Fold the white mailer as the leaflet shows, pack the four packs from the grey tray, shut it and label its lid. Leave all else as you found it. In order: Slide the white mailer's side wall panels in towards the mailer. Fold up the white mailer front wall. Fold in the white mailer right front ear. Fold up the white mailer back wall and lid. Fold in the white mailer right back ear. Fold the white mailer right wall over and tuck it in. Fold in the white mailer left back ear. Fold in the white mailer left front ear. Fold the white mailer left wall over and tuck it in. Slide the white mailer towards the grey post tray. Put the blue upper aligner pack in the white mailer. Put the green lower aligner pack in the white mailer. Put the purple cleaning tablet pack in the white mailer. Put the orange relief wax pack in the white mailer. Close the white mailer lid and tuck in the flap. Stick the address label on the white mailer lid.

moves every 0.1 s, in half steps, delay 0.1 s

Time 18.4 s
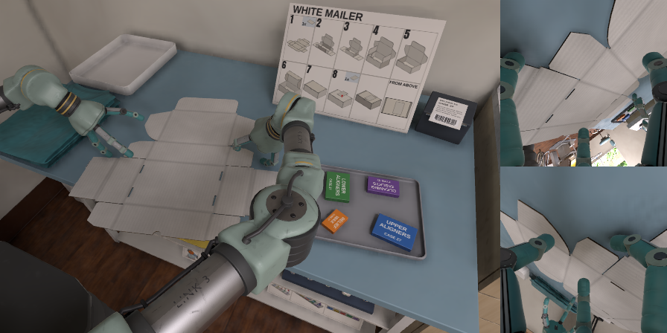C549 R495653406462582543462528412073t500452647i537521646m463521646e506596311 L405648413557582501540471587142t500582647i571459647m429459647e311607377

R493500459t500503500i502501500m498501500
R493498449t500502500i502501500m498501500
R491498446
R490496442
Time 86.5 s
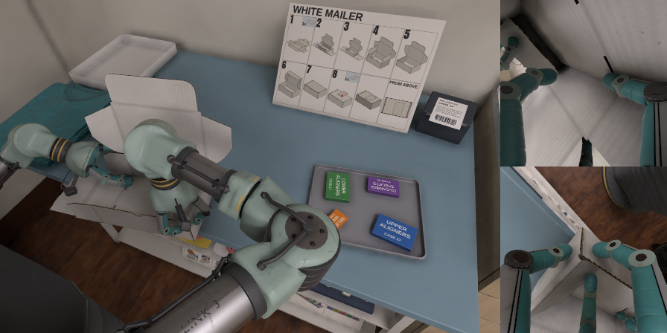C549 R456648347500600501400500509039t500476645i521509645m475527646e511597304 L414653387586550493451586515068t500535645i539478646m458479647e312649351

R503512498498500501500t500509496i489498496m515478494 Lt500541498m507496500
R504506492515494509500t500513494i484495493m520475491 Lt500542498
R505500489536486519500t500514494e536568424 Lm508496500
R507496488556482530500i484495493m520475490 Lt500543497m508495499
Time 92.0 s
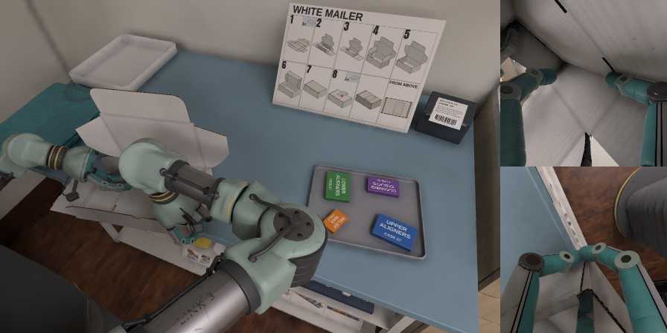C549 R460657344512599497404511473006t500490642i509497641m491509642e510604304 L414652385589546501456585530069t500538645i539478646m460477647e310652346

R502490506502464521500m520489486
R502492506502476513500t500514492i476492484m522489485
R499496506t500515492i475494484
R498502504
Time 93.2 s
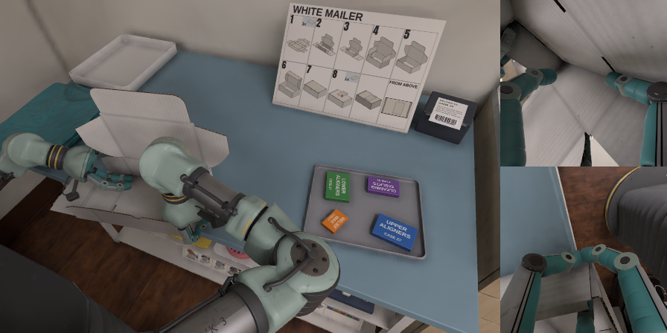C549 R460656344501600499410501456004t500492642i508498642m491510642e511608300 L414652386589546501456585530069t500538645i539478646m461477646e310651346

R497502502 L504522509476504499500
L499512510476502499500
L489502509t500545497i501499500m516501497
Rt500515491 L464498511498498501500
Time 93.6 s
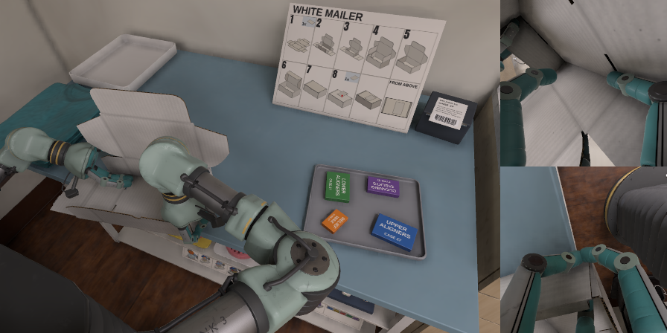C549 R460656345501600499410500456004t500492642i508498642m492510643e511608300 L414651387588547495455587521068t500541645i539478646m468477646e311650349

L438492515507494503500t500543496i502499500m510500498
Ri475492482 L414490518511492505500m507499498
Ri475491482m523485483 L397486522513492506500t500519500i493504499m509506498
Rm523481482 L384486521509500503500t500502500i483510497m514511496
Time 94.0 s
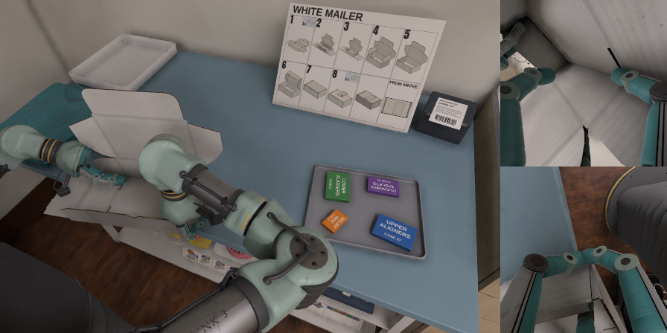C549 R459656346500600499410500456004t500494642i506501642m487512644e511608301 L408650387588547497455587520071t500547647i540477646m469479646e307649347

L392494496501516502500t500487498i476514493m517515493e425466480
Rt500514491i474490481 L427492469507528496500t500483498i480512494m515511494
L463486448519534497500t500481496i483510494m517510494
L503482428539536498500t500484496i487507496m515509495
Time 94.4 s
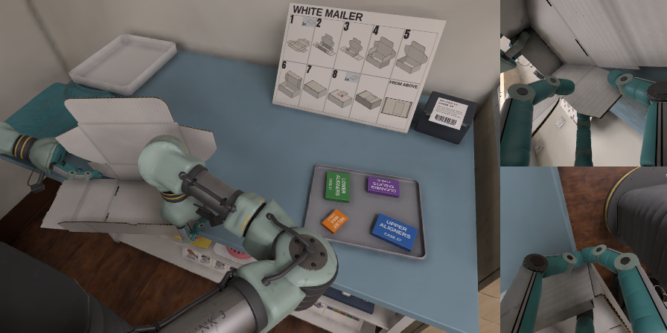C549 R459657345501600499410500456003t500493642i508499643m489510644e511608300 L392648387588547493456586526034t500539645i516491640m485491641e295644344

Rt500512492i476492484m521485485 L536478419553532501500t500486497i490506498m515509495
R498498497t500514491i474492482m522485484 L564478415562532503500t500489498i493504499m515506495
Rt500515490i473491480m522484482 L589476417563530502500t500491498i494503499m516504494
Rm522484482 L615476434556528502500t500491498i494503498m516503494
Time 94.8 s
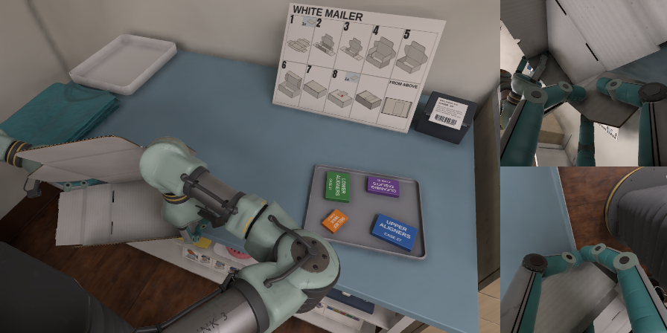C549 R460657345502600499410501456004t500492643i509497643m492509643e512608299 L398645375586551492462573557010t500524642i505499638m490502640e294643344

Rm521484483 L638476452545524499500
Rt500518489 L664480462535524499500i496500499
L677484467529524500500m524489496
Ri473496481 L688486462527526501500m530491492
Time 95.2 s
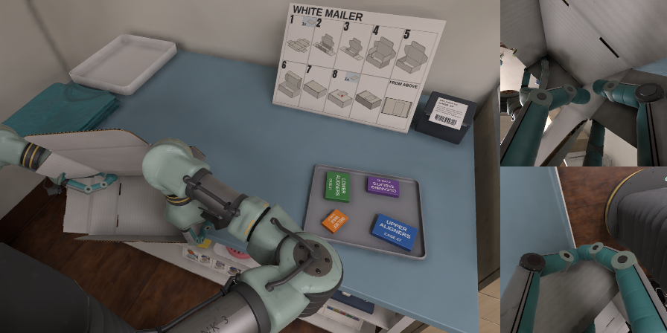C549 R462657343503600498410502457006t500488644i509493642m496509642e512608298 L412642374585552497466559574016t500521641i500500636m476513642e303644350

L694490454526530502500
R501498497500500500500 L501500497500500500500
L502500499
R502498499
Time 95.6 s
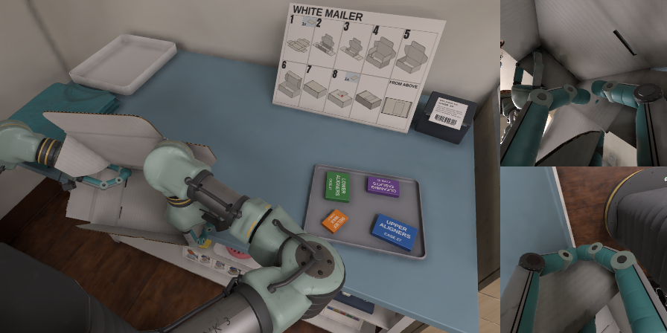C549 R463658343503600497410501457006t500487645i508493642m497510642e513608298 L419640374586551499467558575016t500519641i500500636m473511644e312645355

hold
hold
R499496503495498503500i475494482 L507500500499506506500
R499494506489500505500t500518489i476495484m513483487 L510500508494506509500i498501499m536496486
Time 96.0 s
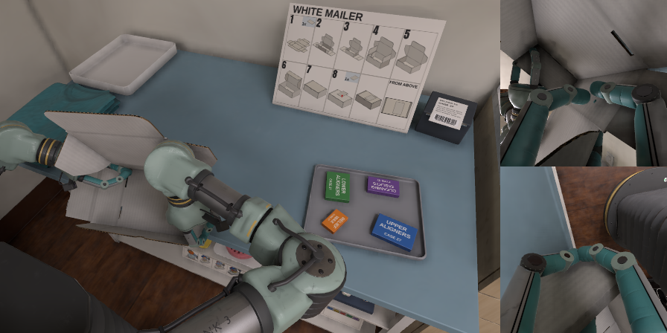C549 R463658343503600497409502457005t500489644i508495642m497511642e513608298 L419640375586551500466558574014t500517641i500500636m474509644e312645354

R499492510482500509500t500517490i478496485m512484488 L514502517486506512500t500499499
R502492513478502510500t500516490i478496486 L517504522483508514500
R502492518474502512500t500516491i479497487m511484489 L518504527478508514500
R503492519473502513500t500515491 L519508528475508516500m536497486
